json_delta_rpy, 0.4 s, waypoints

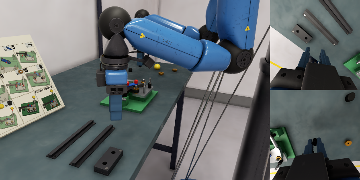R 459 -198 101, 0 0 -100, 11 -99 0, 15. L 287 361 115, 0 0 -100, 57 -82 0, 32. Base. Camera 36 794 379, 38 -85 -37, -91 -42 3

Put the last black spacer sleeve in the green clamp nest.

{"right": {"position": {"x": -68.8, "y": 135.6, "z": 20.0}, "rotation": {"roll": 0.1, "pitch": 0.0, "yaw": 5.3}, "grip": 0.11}, "left": {"position": {"x": -0.3, "y": 0.2, "z": 0.2}, "rotation": {"roll": 0.0, "pitch": -0.1, "yaw": 0.0}}, "base": {"forward": -0.1, "left": 0.0, "turn_left": 0.0}}
